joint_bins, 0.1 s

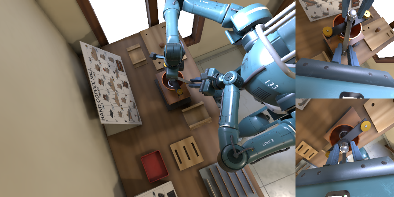R joints 91 49 -76 117 -83 103 -84, 394 -183 225, 0 0 -100, -46 -89 -1, 33. L joints 94 5 -95 129 -136 80 -90, 323 -119 196, 54 -47 -70, -66 -75 0, 16. Torso joints 380. Base. Camera 576 215 1241, -3 -31 -95, -93 37 -9

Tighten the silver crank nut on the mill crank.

126 128 130 129 127 129 91 76 128 128 128 128 128 128 128 38 128 128 128 128
